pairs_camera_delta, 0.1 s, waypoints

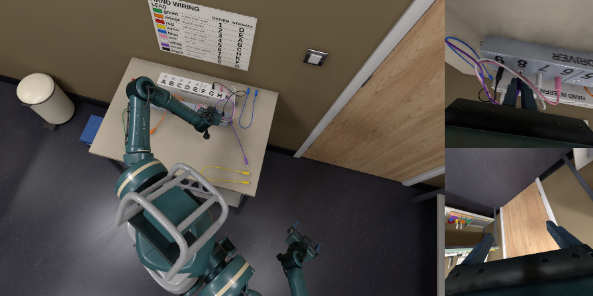R 350 360 1207, 50 -19 85, -68 -69 24, 110. L -40 -179 1422, 22 -37 90, -94 -33 9, 10. Base. Camera 1344, 3 -35 -93

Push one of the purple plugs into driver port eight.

R: rotation rx=-0.4 ry=-0.1 rz=+0.1 | L: position x=+0 y=+1 z=+3 grip=-9 | base forward=+0 left=+0 turn_left=+0.0
